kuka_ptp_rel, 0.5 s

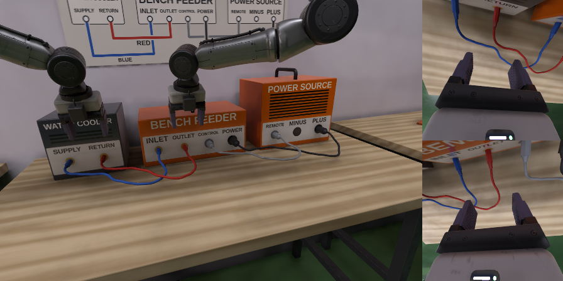R joints -9 18 -62 102 -16 -75 67, 187 -34 180, 29 1 -96, -1 -100 -1, 70. L joints 0 49 -74 111 -5 -60 82, 185 232 180, 29 0 -96, -1 -100 0, 70. Torso joints 775. Base. Camera -475 70 351, 91 -24 -34, -27 -96 -4

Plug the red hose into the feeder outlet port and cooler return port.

END
